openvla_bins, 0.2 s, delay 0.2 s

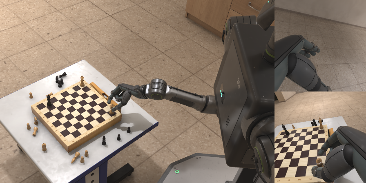R -118 62 1644, -67 69 26, -44 -66 61, 20, tips 18 29 148, 18 82 149, 7 52 88, -11 48 79, -25 46 71. L -122 531 903, -54 0 84, 72 -52 46, 114, tips 18 13 147, 25 -124 148, 5 -124 149, -15 -125 145, -33 -123 122. Camera 1699, 9 -71 -70

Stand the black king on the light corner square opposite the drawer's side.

96 118 128 128 126 128 44 128 128 128 128 128 128 128 128 128 128 128 128 128 128 128 128 128 128 128 128 128 255 128 128 128 128 128 128 128 128 128 128 128 128 128 128 128
